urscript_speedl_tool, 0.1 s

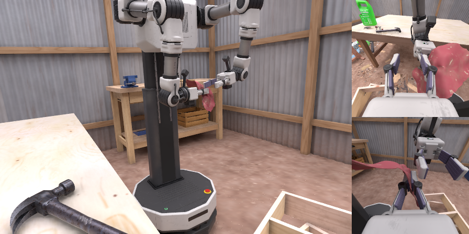R 131 104 989, 76 -1 66, 65 -9 -75, 2. L 153 72 940, -75 18 -64, -65 0 76, 52. Camera 1035, -1 22 98, 100 6 0

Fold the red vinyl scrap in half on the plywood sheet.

speedl(in_tool([0.000, 0.000, 0.000, 0.00, 0.00, 0.00]), a=5) # right
rq_move(250) # right
speedl(in_tool([0.006, 0.027, 0.034, 0.00, 0.00, 0.00]), a=5) # left
rq_move(118) # left
